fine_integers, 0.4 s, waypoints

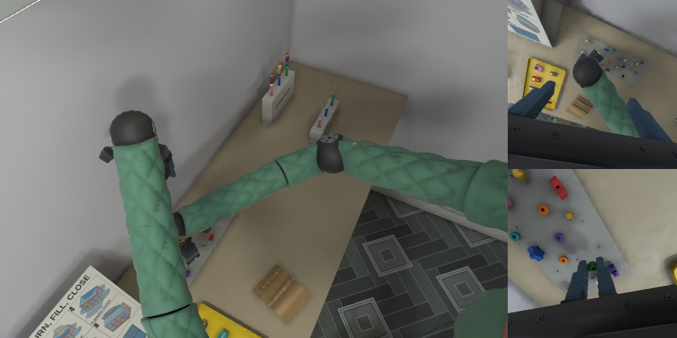R 878 -138 48, 1 0 -100, -88 48 0, 14. L 889 -150 421, 0 0 -100, 0 -100 0, 110. Base. Camera 501 207 1123, 22 -56 -80, -94 -33 -2
87839,-13824,4831,-16025,26954,-37,1404,88851,-14969,42123,-31389,-3,21,11000,0,0,0

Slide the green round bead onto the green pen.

87662,-13820,6393,-16073,27039,-13,1161,88822,-15013,42132,-31401,-2,9,11000,-10,14,1
